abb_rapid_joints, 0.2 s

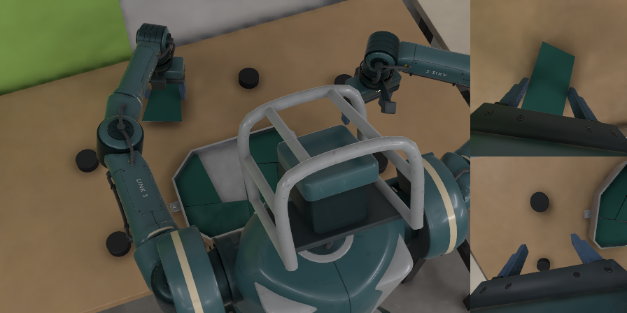R joints 99 69 -93 125 -84 92 -131, 362 -273 134, 0 1 -100, -12 99 1, 86. L joints 88 9 -103 40 -80 80 8, 625 127 38, 0 0 -100, -37 -93 0, 78. Torso joints 382. Base. Camera -300 235 1329, 47 -14 -87, -32 -95 -2
T_ROB_R: MoveAbsJ [99.0,69.1,-93.2,125.0,-84.1,92.2,-130.9], vmax, fine, tool0;
T_ROB_R: g_MoveTo 85.5;
T_ROB_L: MoveAbsJ [88.4,9.3,-103.4,40.1,-80.4,79.8,8.5], vmax, fine, tool0;
T_ROB_L: g_MoveTo 77.7;
Set_torso [382.4];
Set_base [0.0,0.0,0.0];

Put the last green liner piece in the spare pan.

T_ROB_R: MoveAbsJ [99.1,69.1,-93.2,125.1,-84.1,92.2,-130.9], vmax, fine, tool0;
T_ROB_L: MoveAbsJ [89.3,9.6,-103.2,40.9,-80.2,80.5,8.6], vmax, fine, tool0;
T_ROB_L: g_MoveTo 73.7;
Set_base [-0.1,0.0,0.0];
